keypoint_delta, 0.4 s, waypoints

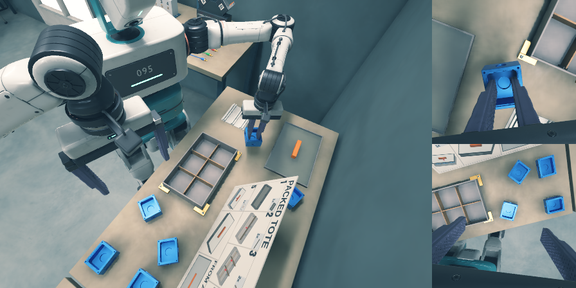R -155 405 201, 0 100 0, -81 0 -59, 128. L 175 646 482, 0 100 0, -100 0 -2, 25. Base. Camera 1629, 4 83 56, 100 -4 0

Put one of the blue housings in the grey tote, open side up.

R500500499500500500500501500 L431490440495500512501500488 B500500500
